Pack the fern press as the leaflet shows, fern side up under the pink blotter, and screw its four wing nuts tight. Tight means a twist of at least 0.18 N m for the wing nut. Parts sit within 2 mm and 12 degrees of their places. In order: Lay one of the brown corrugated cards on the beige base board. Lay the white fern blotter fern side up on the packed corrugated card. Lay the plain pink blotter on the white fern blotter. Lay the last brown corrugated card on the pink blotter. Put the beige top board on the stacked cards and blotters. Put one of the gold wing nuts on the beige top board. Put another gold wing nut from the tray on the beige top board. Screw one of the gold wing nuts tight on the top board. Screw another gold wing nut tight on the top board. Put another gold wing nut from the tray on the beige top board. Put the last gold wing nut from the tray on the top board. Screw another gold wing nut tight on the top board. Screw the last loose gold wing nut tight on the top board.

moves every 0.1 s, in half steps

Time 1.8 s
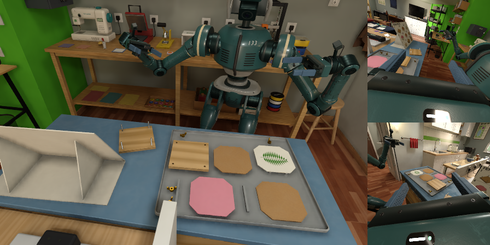C536 R466578494567508426432467435110e466626573 L603570447400507506506498600110e674632477

hold
R500494500 L500494500
R500480500e500482500 L500480500e501480498
R500464500e500464500 L500464500e500464500
R500454500e500454500 L500454500e500454500
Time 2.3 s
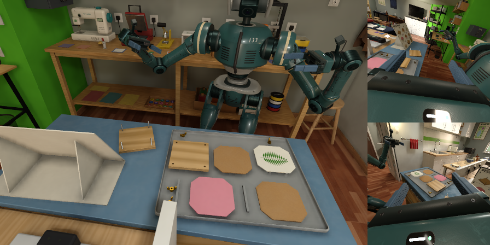C536 R466573494567508426432467435110e465622573 L603565447400507506506498600110e675628476

R500456500e500456500 L500456500e500456500
R500462500e502460501 L500464500e499462504
R500478500e504476501 L500478500e498476506
L500494500
hold
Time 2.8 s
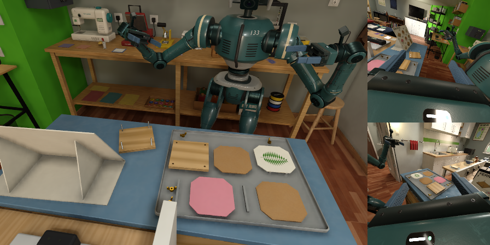C536 R466567494567507426432467435110e466615573 L603559447400507506506498600110e674620477

hold
hold
R511512480509500496460 L484510498508500494460
R526526455521500491460 L464522495516498486460
R541542428535500484460 L440536491524498477460
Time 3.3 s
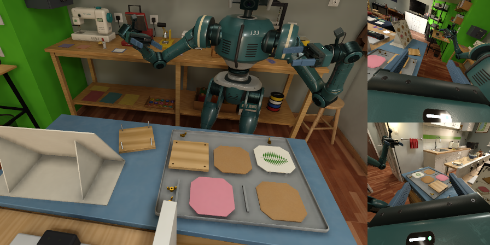C536 R469570488568512427431477432094e465614572 L599561446401513506505490599094e676619476

R552554410544500481460 L426546491532498473460
R563560401549500480460 L420554491535496470460
R567560402548502483460 L421556492535494468460
R576558408549504488460 L427558495532490465460e483464454
R582556414547506494460 L431560496528486464460
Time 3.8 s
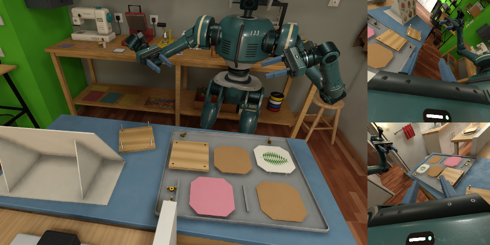C536 R485583466570529435430514430054e461608563 L580574445407536509495464593054e676609467

R590556418546508498460e503492418 L434564499524482463460
R593556421546508499460 L436568498524480463460
R598558426542512505464 L443572497520476462464
R600558433541516511500 L452578496516472461500
R601558439537518516500 L460578496510468461500
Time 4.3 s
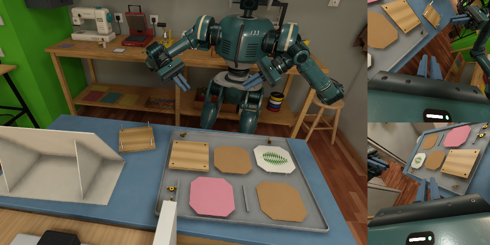C536 R511600445563557446423538450004e463606540 L564594444425566501460454579004e665604456

R598558443534520521500 L465580493508464461500
R585558452526522525500 L477576486501462463500
R575558458520524528500 L489576480496458466500
R563556463515526531500 L499572473491458471500
R554554467508528533500 L506570469486456474500
